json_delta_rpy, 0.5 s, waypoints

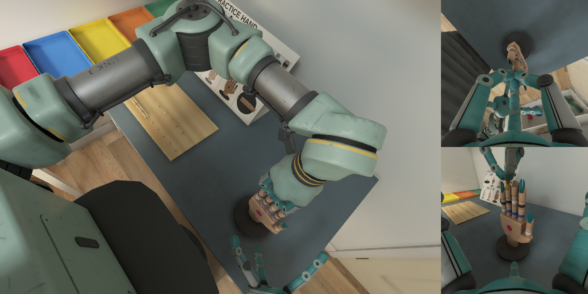R 357 -147 164, 76 64 0, 56 -66 -50, 142, tips 0 -109 127, 96 55 129, -96 55 129. L 415 -74 241, 0 0 -100, 100 -3 0, 0, tips 0 9 146, 7 -4 145, -7 -3 146. Base. Camera 199 -54 690, 38 29 -88, 75 -65 11

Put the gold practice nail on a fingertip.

{"right": {"rotation": {"roll": -0.1, "pitch": 0.0, "yaw": 0.0}, "thumb": {"thumb_x": 0.0, "thumb_y": -0.1, "thumb_z": -0.1}, "index": {"index_x": -0.3, "index_y": -0.2, "index_z": 0.3}, "middle": {"middle_x": 0.3, "middle_y": -0.2, "middle_z": 0.3}}, "left": {"position": {"x": 0.5, "y": 0.3, "z": -3.3}, "thumb": {"thumb_x": 0.0, "thumb_y": -9.4, "thumb_z": -4.9}, "index": {"index_x": -3.1, "index_y": 6.0, "index_z": -3.0}, "middle": {"middle_x": 5.8, "middle_y": 7.4, "middle_z": -4.7}}, "base": {"forward": -0.1, "left": 0.1, "turn_left": 0.0}}
